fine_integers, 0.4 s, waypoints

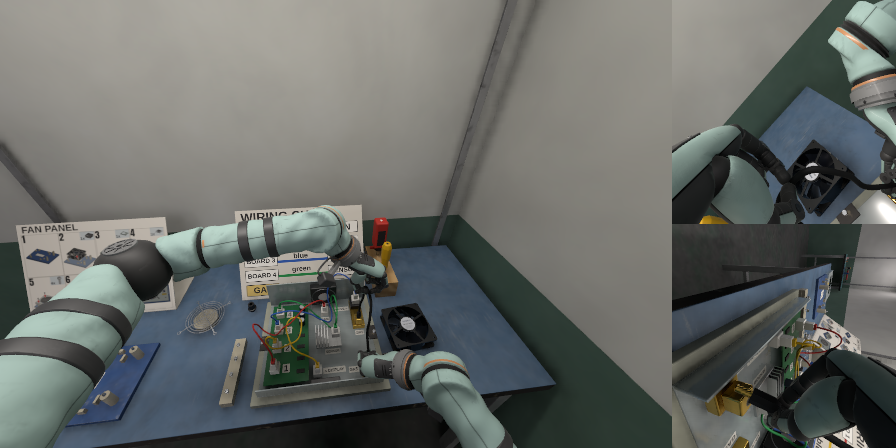R 391 -64 84, 72 8 -69, -13 99 -2, 0, tips 11 36 104, 14 42 105, 6 37 54. L 451 -59 233, 0 0 -100, -13 99 0, 0, tips 15 -32 91, 16 -46 92, 5 -37 53. Base. Camera 122 2 644, 82 3 -57, 3 -100 0
39105,-6429,8431,-1656,23217,394,0,1069,3620,10383,1413,4187,10503,560,3709,5380,45054,-5939,23304,2114,-31321,46,0,1465,-3194,9061,1560,-4587,9159,548,-3748,5281,0,0,0

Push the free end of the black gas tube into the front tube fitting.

41052,-6108,9816,-1571,23135,602,0,1446,5441,9574,1793,2251,9597,560,3809,5237,45381,-5874,23803,2111,-31320,46,4,1541,-3879,8694,1662,-3944,8784,548,-3751,5275,-1,1,-3
